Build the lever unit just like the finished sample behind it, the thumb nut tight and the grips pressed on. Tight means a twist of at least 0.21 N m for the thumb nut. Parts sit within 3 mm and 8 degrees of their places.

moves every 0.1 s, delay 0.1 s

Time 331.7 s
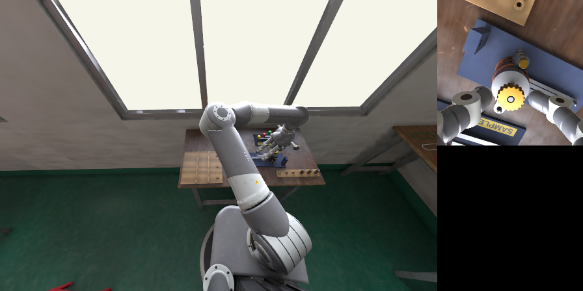C554 R588683369500600500406500465042t500467676i530613666m500532678r470612667e500589334

R500500500500499500500i500510492r500511491
R500500499500494500500i500507494r500507494
R500499499500485500500i500504496
R500499499500472500500r500502498
R500500500500461500500
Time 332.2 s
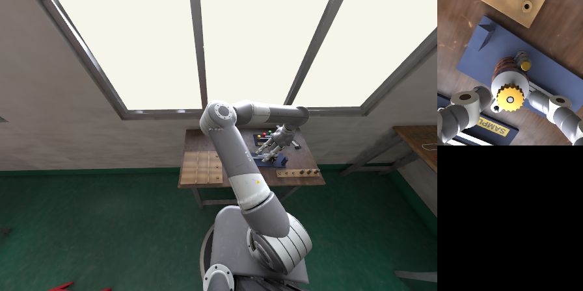C554 R588683369500600500418500443042t500466676i530624658m500532678r470624658e501584333

R500500500500454500500r500501499
R499499500501451500500
R500499500501451500500
R500500500500451500500
R500500500500451499500
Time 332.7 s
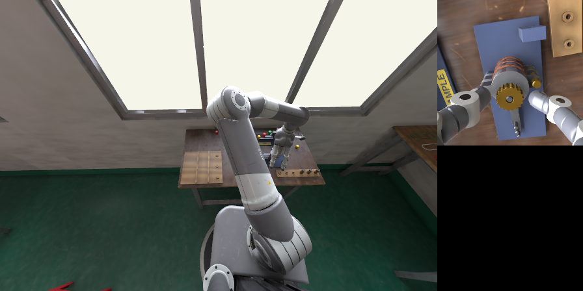C554 R588683369500600500496500400042t500466676i530624657m500532678r470625657e510569329

R499499500500451500500
R500499499500451500500
R500500500500450500500
R500500500500451500500e519483491
R500499500500451500500
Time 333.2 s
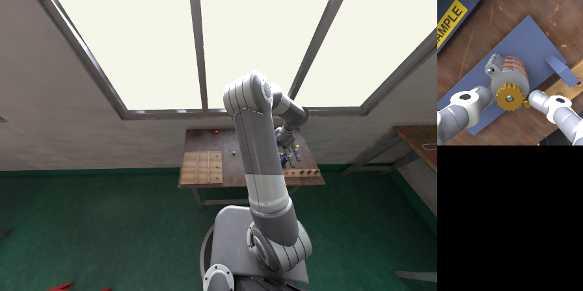C554 R588683369500600500580500440042t500466676i530624657m500532678r470625657e521557323

R500500500500451500500
R500500500500451500500
R500500500500451500500
R500499500500451500500
R501499499500451500500
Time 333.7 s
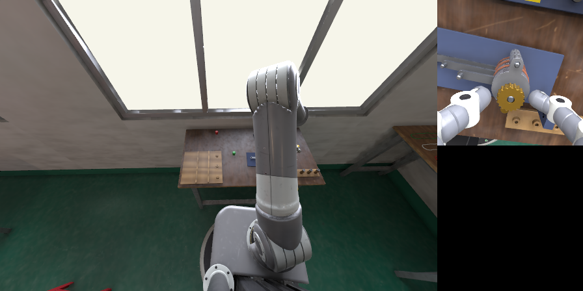C554 R588683370500600500595500531042t500466676i530624657m500532678r470625657e534549318

R501500499500451500500
R500500500500451500500e518493494
R500500500500451500500e517494494
R500500499500451500500e518494493
R501499500500451500500e518495493
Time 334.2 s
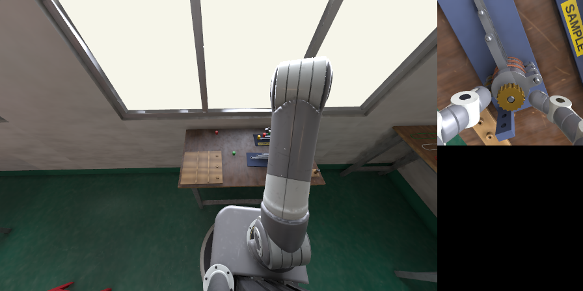C554 R588683369500600500529500596042t500466676i530624657m500532678r470625657e544545313

R500499500500451500500e517496494
R500500500500451500500
R500500500500451500500
R500500500499451500500
R500500500499451500500
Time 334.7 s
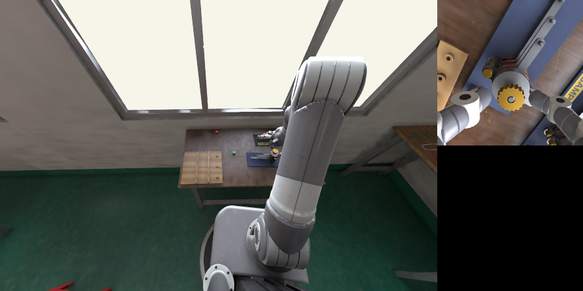C554 R588683369501600500438501579042t500466676i530624657m500532678r470625657e554543310

R500500500500451500500
R501499500500453501500
R500499500500457500500
R500500501500468500500
R500501500500480500500
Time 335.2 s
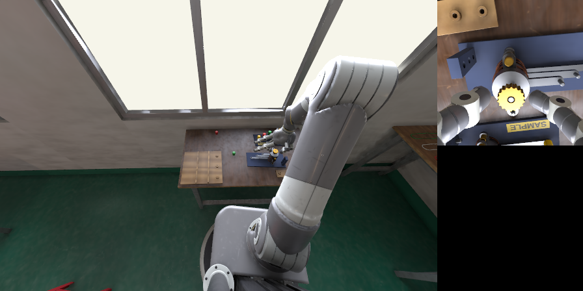C554 R588683369501600500400501507042t500466676i530624657m500532678r470625657e562542307

R500500500500491500500
R500500500
hold
Rt500504500m500496500
Rt500507500m500493500
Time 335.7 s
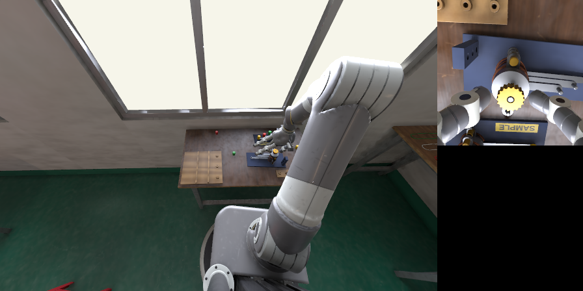C554 R588683369501600500400501499041t500466676i530624657m500531678r470625657e562542306

Rt500506499i500498502m500492498r500498502
Rt500503500i500501500m500498500r500501500
Rt500505500
hold
Rt500501500m500498500
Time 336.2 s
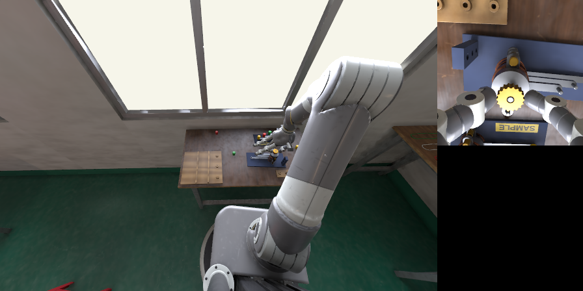C554 R588683369501600500400501499030t500474676i530625656m500527678r470625657e562542307

Rt500508497i500496504m500486495r500498502
Rt500515494i500493506m500474490r500494505
Rt500520492i500493506m500469487r500491508
Ri500492506m500471488r500491507
Ri500492506m500470488r500492506
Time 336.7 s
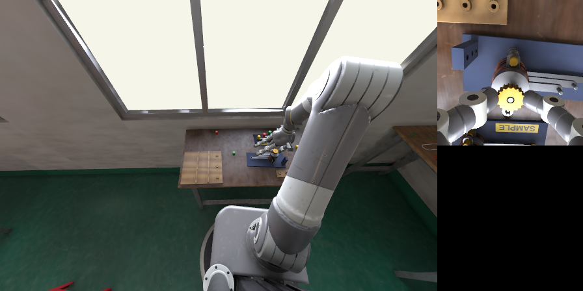C554 R588683369501600500400501500025t500475675i530618663m500524677r470616664e562542307

Ri500492506r500492506
Rt500520493i500492505r500492505
Ri500492505
Ri500492505r500497502
Ri500492505r500495503
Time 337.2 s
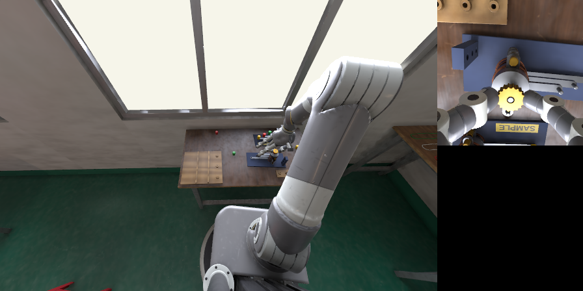C554 R588683369501600500400501500025t500475675i530605671m500524677r470606671e563542307

R500499500500501500500
R500499500500503500500r500498501
R500500500500508500500i500499500r500499500
R500499500500513500500e493500502
R500499500500517500500i500499500r500498501e491500502
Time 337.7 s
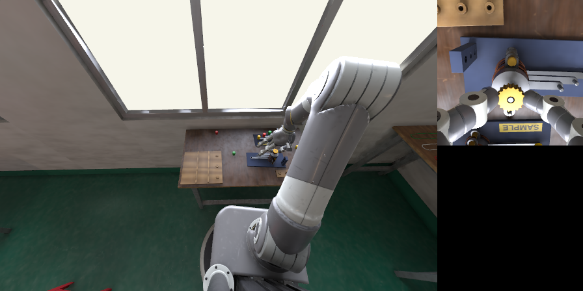C554 R588683369500600500401500511025t500476675i530599675m500524677r470602673e561542307

R500500500500520500500i500497501r500496502
R500500500500522500500
R500499500500523500500i500497501
R499499500500523500500
R499500500500522500500i500498501r500498501
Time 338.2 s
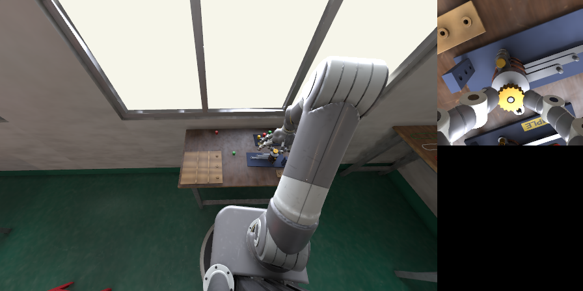C554 R588683369500600500414500551025t500475675i530595676m500524677r470598675e558542308

R500500500500522500500
R500500500500523500500
R499499500500523500500
R499499500500522499500
R499500500500522500500
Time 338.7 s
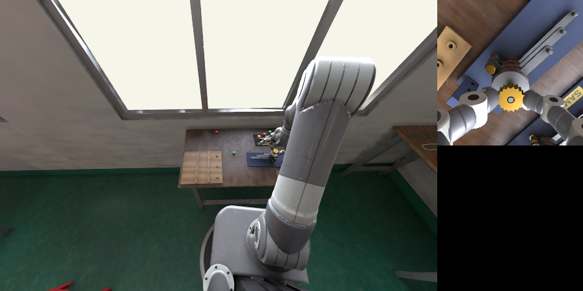C554 R588683369500600500444500583025t500475675i530594677m500524677r470597676e553543310

R500500500500522500500
R500499500500523500500
R499500500500523500500
R499500500500521500500
R499499500500519500500e490502504
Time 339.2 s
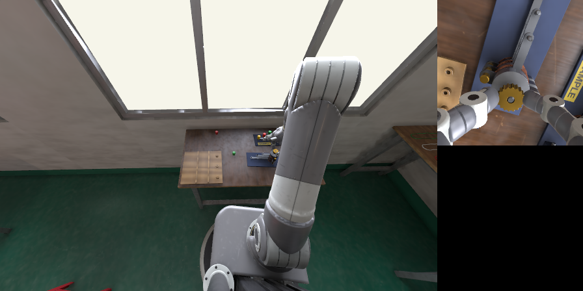C554 R587683369500600500483500598025t500475675i530594677m500524677r470597676e550543311

R499500500500515500500
R499500500500509500500
R500499500500505500500
hold
hold
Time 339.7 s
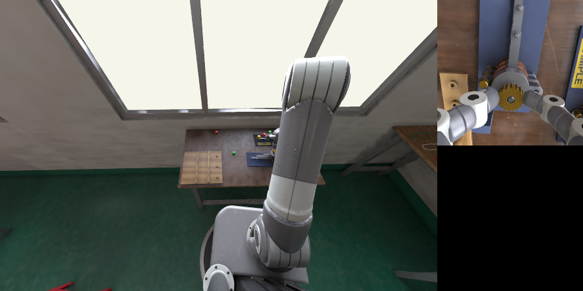C554 R588683369500600500499500600025t500475675i530594677m500524677r470597676e548544312

R499500500500501500500
R499500500500503500500
R499499500500505500500
R499500500500507500500
R499500500500509500500
R499500500500510500500
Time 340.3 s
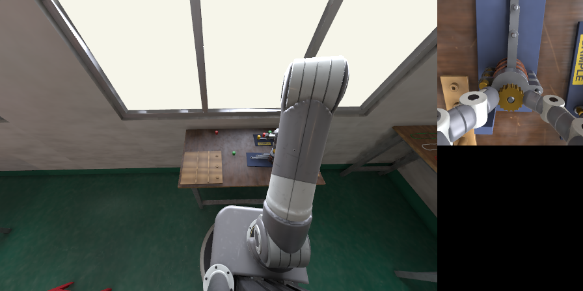C554 R587683369500600500507500600025t500475675i530594677m500524677r470597676e546544313

R499500500500511500500
R499500500500511500500
R499500500500511500500
R499500500499511500500
R499500500499511500500
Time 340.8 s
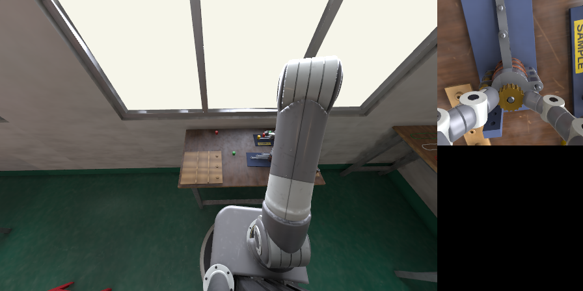C554 R587683369500600500527500596025t500475675i530594677m500524677r470597676e544545314

R499500500500511500500
R499500500500510500500
R499500500500509500500
R499500500500506500500
R500500500500504500500
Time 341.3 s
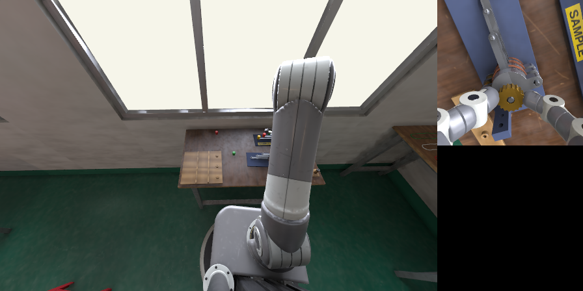C554 R587683369500600500543500590025t500475675i530594677m500524677r470597676e543545314

hold
hold
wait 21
Rt500523490m500465484r500499500
R500500500500503500500m500464483
R499499500500505500500r500499500
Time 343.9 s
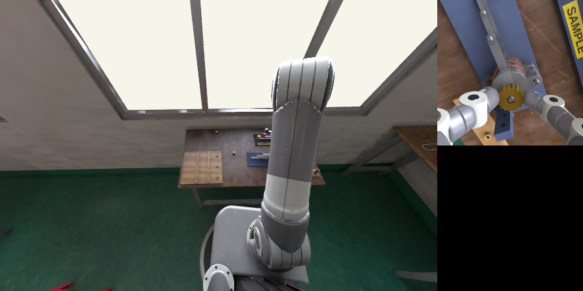C554 R587683369500600500545500589025t500476675i530594677m500524677r470596676e543545314

R499499500500506500500t500524490r500499500
R500500500500507500500m500463482
R500499500500508500500
R500499500500509500500
R500500500500509500500
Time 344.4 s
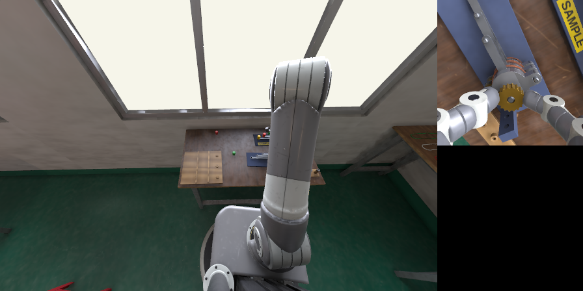C554 R587683369500600500555500584025t500476675i530594677m500524677r470594676e541546315

R500500500500509500500
R500500500500509500500
R499500500500508500500
R500500500500506500500
R500500500500505500500
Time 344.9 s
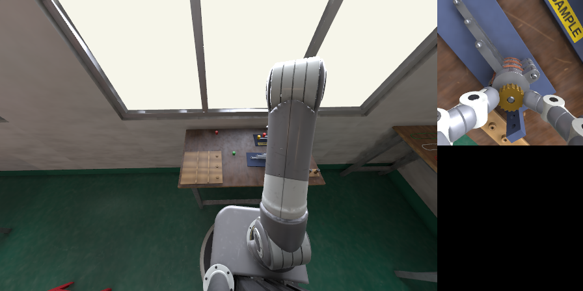C554 R587683369500600500566500575025t500476675i530594677m500524677r470594676e540546315

hold
hold
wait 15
R500500500499502500500
R500500500499503500500
R500500500500505500500
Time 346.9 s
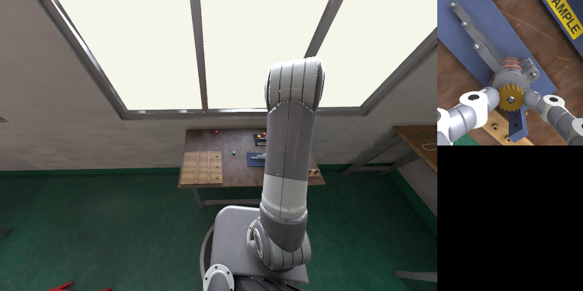C554 R588683369500600500569500573025t500476675i530594677m500524677r470594676e540546316

R500500500500506501500
R500500500500507501500
R500500500500507500500
R500499500500507500500
R500499500500507500500
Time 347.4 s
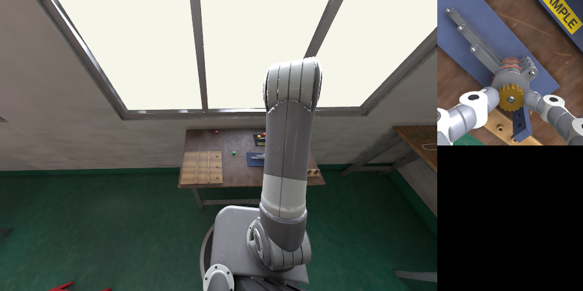C554 R588683370500600500576500566025t500476675i530594677m500524677r470594676e539547316

R500500500500505500500
R500500500500503500500
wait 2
Rt500513496m500480493
Rt500499500m500499500
Rt500498500m500501500
